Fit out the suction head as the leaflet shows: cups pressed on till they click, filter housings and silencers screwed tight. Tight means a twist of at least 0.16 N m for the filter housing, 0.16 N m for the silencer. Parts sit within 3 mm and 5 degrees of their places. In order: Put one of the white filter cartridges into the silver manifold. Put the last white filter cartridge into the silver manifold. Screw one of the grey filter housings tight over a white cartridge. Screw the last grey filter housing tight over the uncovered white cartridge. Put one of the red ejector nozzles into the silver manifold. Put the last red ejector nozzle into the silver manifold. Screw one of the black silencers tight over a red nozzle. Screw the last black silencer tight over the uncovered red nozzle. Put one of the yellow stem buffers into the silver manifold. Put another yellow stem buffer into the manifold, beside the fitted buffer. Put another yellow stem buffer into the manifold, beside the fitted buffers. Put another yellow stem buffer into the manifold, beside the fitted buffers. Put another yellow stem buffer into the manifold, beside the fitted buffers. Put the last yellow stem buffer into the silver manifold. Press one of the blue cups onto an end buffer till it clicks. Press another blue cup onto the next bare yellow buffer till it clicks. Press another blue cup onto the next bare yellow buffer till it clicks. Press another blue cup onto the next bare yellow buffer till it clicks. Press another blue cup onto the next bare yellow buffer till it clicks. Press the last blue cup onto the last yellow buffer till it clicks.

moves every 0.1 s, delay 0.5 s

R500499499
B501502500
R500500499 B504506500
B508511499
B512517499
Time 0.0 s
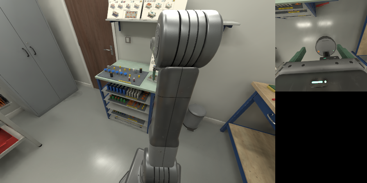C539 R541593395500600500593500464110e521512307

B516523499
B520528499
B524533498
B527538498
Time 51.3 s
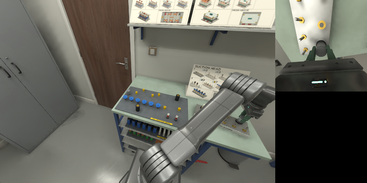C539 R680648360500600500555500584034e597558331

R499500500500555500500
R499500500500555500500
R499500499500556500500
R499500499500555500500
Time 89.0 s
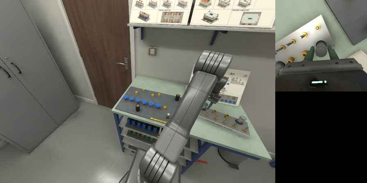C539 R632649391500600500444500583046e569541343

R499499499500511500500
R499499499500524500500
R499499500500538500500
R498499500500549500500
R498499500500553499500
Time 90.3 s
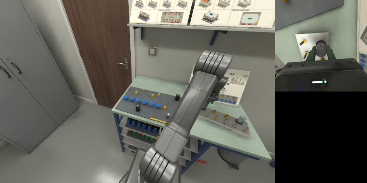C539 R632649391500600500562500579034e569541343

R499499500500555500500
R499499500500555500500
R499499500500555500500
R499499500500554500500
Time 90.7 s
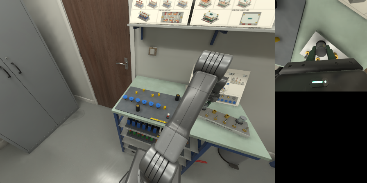C539 R632649391500600500600500508034e569541343

R499499500500554500500
R499499499500555500500
R499499499500555500500
R499499499500555500500
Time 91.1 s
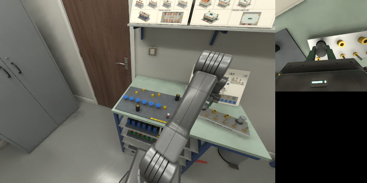C539 R632649391500600500573500432034e569541343

R499499499500555500500
R499499499500555500500
R499499499500555500500
R499499499500554500500
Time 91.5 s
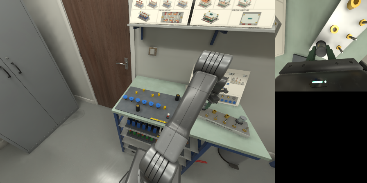C539 R632649391500600500499500400034e569541343

R499499499500554500500
R499499499500555500500
R499499499500553500500
R498499499500542500500
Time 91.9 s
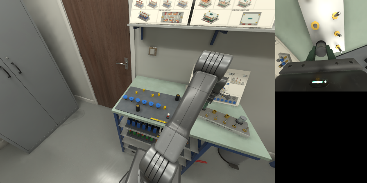C539 R632649391500600500426500433034e569541343

R498499499500530500514
R499499499500516500512
hold
hold
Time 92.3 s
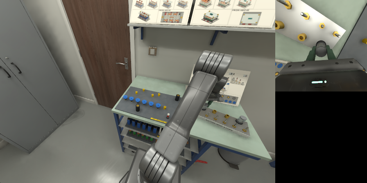C539 R632649391500600500400500499034e569541343

hold
hold
R498499500
hold
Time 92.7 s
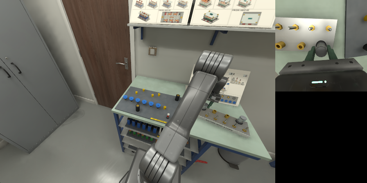C539 R632649391500600500411500545048e569541343

hold
hold
R500499499500482500500
R500499499500463500500
R499499500500453500500
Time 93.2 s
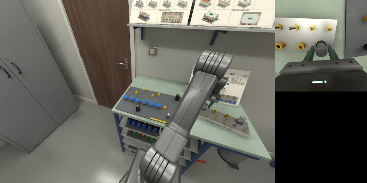C539 R632649391500600500411500545046e569541343

R499499500500448500500
R499499499501446500500
R499499499501445500500
R499499499500445500500
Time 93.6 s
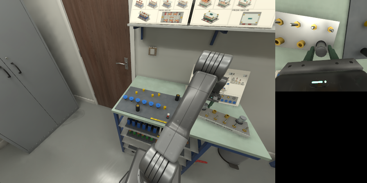C539 R632649391500600500406500535046e569541343

R499499500500445500500
R499499500500445500500
R499499500500445500500
R499499500500445500500
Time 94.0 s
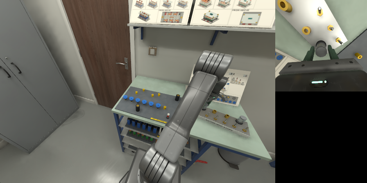C539 R632649391500600500413500451046e569541343

R499499500500445500500
R499499499500445500500
R499499499500445500500
R499499499500445500500
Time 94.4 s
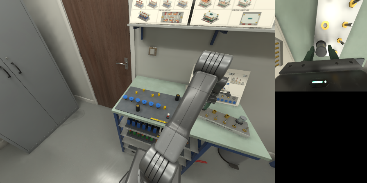C539 R632649391500600500478500403046e569541343

R499499500500445500500
R499499500500445500500
R498499500501445500500
R498499499501445500500
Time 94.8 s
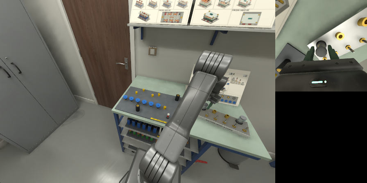C539 R632649391500600500548500412046e570541343

R499499499500445499500
R499499499500445499500
R499499499500445500500
R499499499500445500500
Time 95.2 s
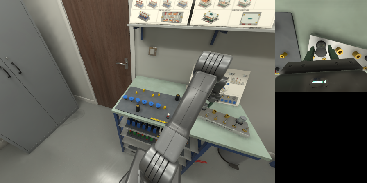C539 R632649391500600500599500487046e570542343

R499500499500446500500
R498499499500450500500
R499499499500458500500
R499499500500475500500
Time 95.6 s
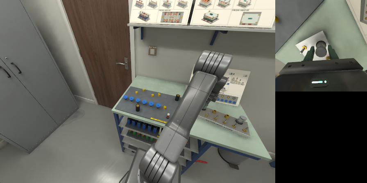C539 R632649391500600500576500565046e569541343

R499499500500491500500
hold
R499499499501500500479
hold
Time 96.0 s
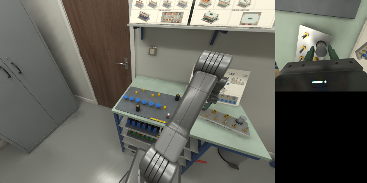C539 R632649391500600500509500600046e569541343

hold
hold
hold
hold
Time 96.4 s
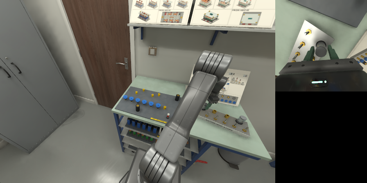C539 R632649391500600500494500600046e569541343

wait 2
R499499500500515499500
R499499500500530499500
R499499500500542500500
R499499500500550500500
R499499500500554500500
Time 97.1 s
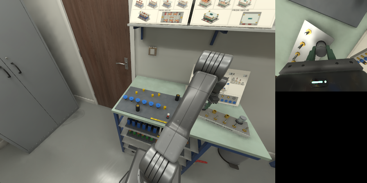C539 R632649391499600500494500600034e569541343

R499499500500555500500
R499499500500555500500
R499499499500555500500
R499499499500555500500
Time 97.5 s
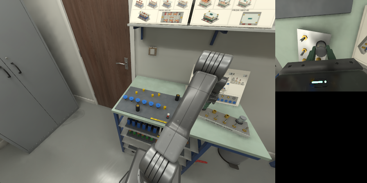C539 R632649391500600500542500591034e569541343

R499499499500555500500
R499499499500555501500
R499499499500556501500
R499499499500556500500
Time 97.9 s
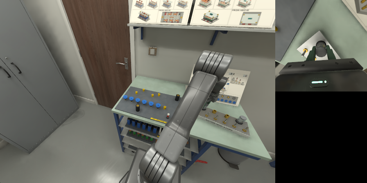C539 R632649391500600500595500531034e569541343

R499499499500555500500
R499499499500555501500
R499499499500555500500
R499499499500555500500
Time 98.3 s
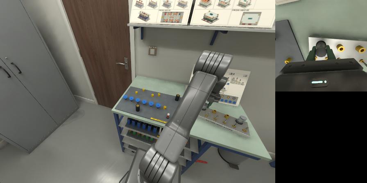C539 R632649391500600500587500450034e569541343

R499499499500553500500
R499499500500546500500
R499499500500537500500
R499499500500531500500
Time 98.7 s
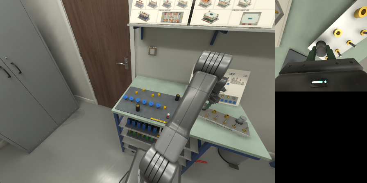C539 R632649391500600500521500402034e570541343

R499499500500527500500
R499499500500523500500
R499499500500518500500
R499499500500511500500
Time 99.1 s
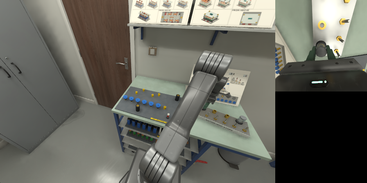C539 R632649391500600500450500413034e570541343

hold
hold
R499499499501502499515
R499499499501502499514
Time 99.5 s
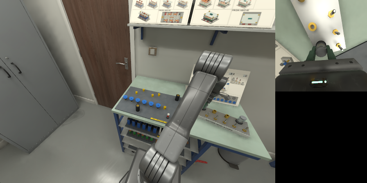C539 R632649391500600500423499437035e570542343

hold
R499499499500501500500
hold
hold
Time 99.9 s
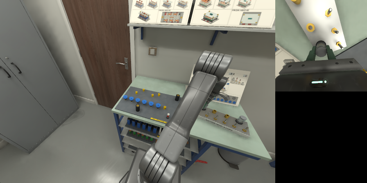C539 R632649391500600500419499441034e570542343

hold
R499499500
hold
hold
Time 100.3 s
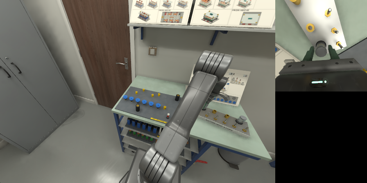C539 R632649391500600500419500442048e570541343

hold
R499493499
R498485499
R497476499500499500500
R494472498500497500500
R481474493500493500500
R467480487500489500486
R458486483500487500500
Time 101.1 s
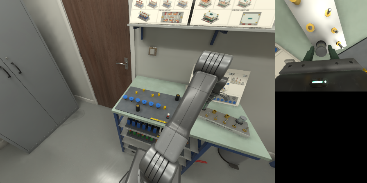C539 R632649391500600500419500442048e569541343

R453491482500486500500
R452495481500486500500
R451497481500486500500
R451499481500486500500
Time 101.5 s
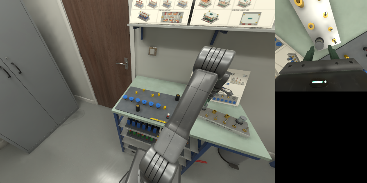C539 R628638390500600500422500438048e564535338

R452500481499486501500
R453503481499486501500
R453507481500486500500
R456512482500486500500
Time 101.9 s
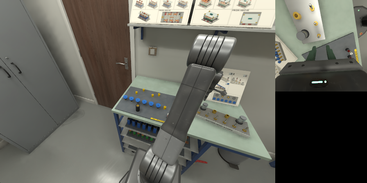C539 R609634382500600500436500423034e552524330

R462516485500488501500
R475518490500490501500
R486518494500493500500
R493515497
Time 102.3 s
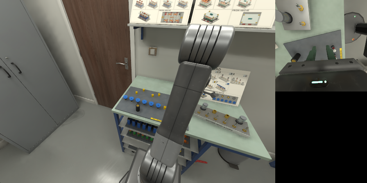C539 R588634374500600500454500411034e540518321

R498510499500499501500
R500505500
hold
hold
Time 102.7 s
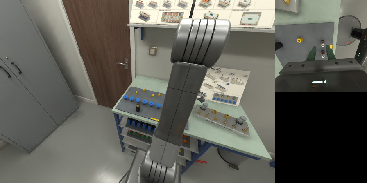C539 R573641368500600500472500404034e534515318

hold
hold
hold
R500500499
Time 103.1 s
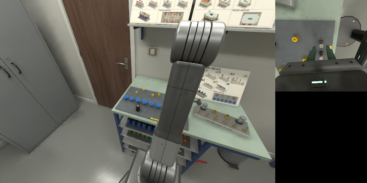C539 R571646368500600500475500403034e535517321

R501500499
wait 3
R499503499
R499508499
R499514499
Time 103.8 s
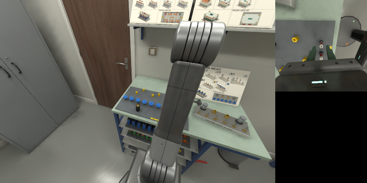C539 R571646368500600500475500403034e535517321

R499517499
R499515499
R500510499
hold
hold
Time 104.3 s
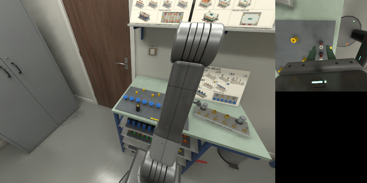C539 R571649368500600500475500403034e535517322

R499499499500500499472
hold
hold
R500500500
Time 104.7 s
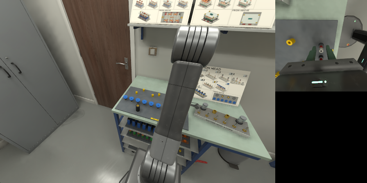C539 R571654367500600500475500403034e537520327

hold
hold
hold
hold
